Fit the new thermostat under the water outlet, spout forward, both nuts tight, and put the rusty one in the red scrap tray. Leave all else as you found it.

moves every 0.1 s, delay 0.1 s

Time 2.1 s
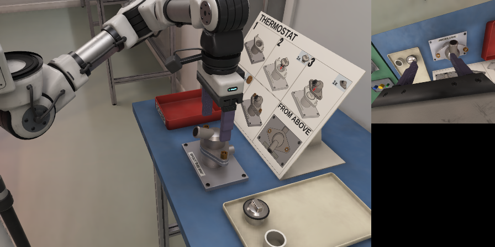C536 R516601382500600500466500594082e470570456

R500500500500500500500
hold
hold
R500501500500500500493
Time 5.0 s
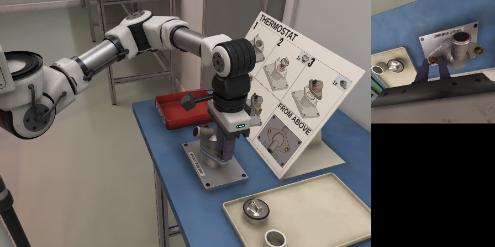C536 R522625388500600500466500594023e470580461

R500503500
hold
hold
R500500500500500500492
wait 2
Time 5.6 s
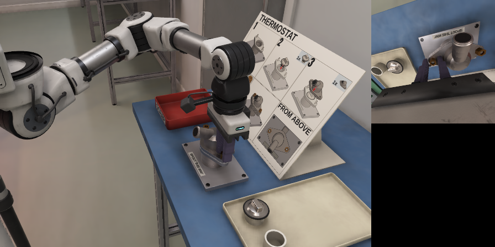C536 R522626388500600500466500594023e470581461

hold
R500500500500500500493
hold
hold
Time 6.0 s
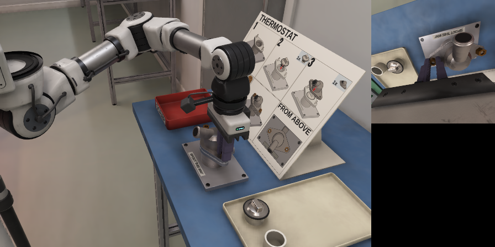C536 R522626388500600500466500594015e470581461

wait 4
R500500501500498500500
R500500501500490500500
R500500501500483500500
R500500500500479500500
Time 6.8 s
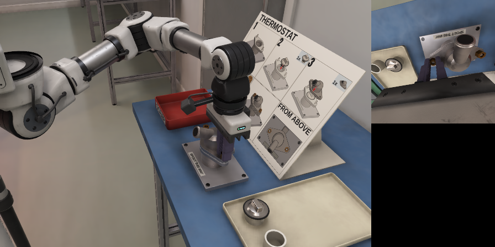C536 R522626388500600500458500591014e469581461

R500500500500478500500
R500500500500478500500
R500500500500479500500
R500500500500479500500
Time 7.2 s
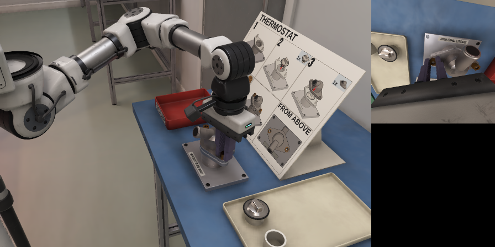C536 R522626388500600500432500573014e469578461

R500500500500479500500
R500500500500479500500
R500500500500479500500
R500500500500479500500
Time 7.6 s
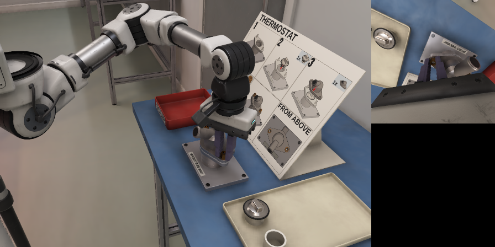C536 R522626388500600500413500549014e468576460

R500500500500479500500
R500500500500479500500
R500500500500485500500
R500500500500493500500
